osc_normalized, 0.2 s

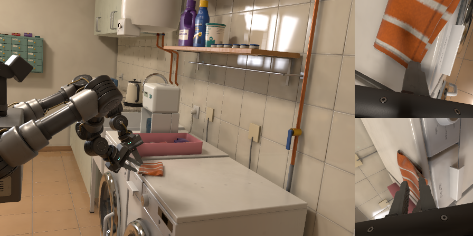R 573 -46 892, 85 19 -50, -51 2 -86, 19. L 632 87 867, 49 -20 -85, -86 4 -51, 0. Base. Camera 168 -1402 1375, 38 91 -18, 92 -38 8

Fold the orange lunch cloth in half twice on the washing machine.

[0.012, -0.005, 0.024, -0.006, 0.073, -0.012, 0.72, 0.000, 0.000, 0.000, 0.000, 0.000, 0.000, 1.00, 0.000, 0.000, 0.000]
